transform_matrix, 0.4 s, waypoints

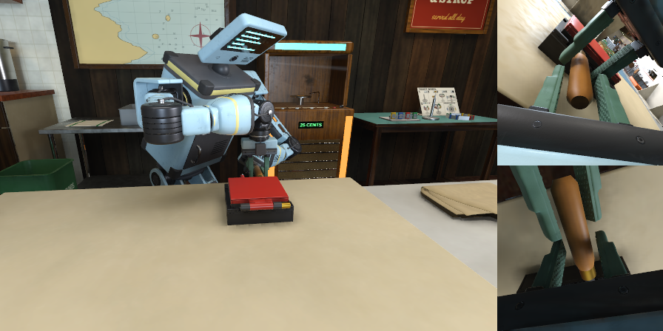R 420 -157 50, 0 0 -100, 74 67 0, 38. L 396 -131 47, 67 -74 0, -61 -56 56, 38. Base. Camera 901 -883 373, -55 77 -32, 81 59 0
right matrix: -0.672 0.740 0.004 0.420 0.740 0.672 0.001 -0.157 -0.002 0.004 -1.000 0.050; gripper: 0.038
left matrix: 0.417 -0.614 0.670 0.396 0.372 -0.557 -0.742 -0.131 0.830 0.558 -0.004 0.047; gripper: 0.038
base: 0.000 0.000 0.000

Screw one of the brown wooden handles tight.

right matrix: -0.671 0.741 0.003 0.420 0.741 0.671 0.002 -0.157 -0.001 0.003 -1.000 0.050
left matrix: 0.695 -0.267 0.668 0.397 0.624 -0.239 -0.744 -0.131 0.359 0.933 0.001 0.047
